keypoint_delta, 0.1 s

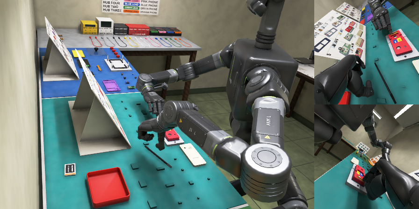R 86 597 981, 23 79 -57, 30 -62 -73, 0, tips 21 44 80, 18 48 125, 6 44 75, -10 40 66, -23 38 60. L 48 571 762, 0 100 1, 68 0 -74, 25, tips 17 -19 107, 16 -74 107, 7 -43 74, -10 -40 66, -21 -39 59. Base. Camera 634, 6 47 88, 99 -12 0

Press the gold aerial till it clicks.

R500501500501501500501501500t500501500i500501500m500500500r500500500l500500500 L500500500t500500500i499500500m500500500r500500500l500500500 B500500500
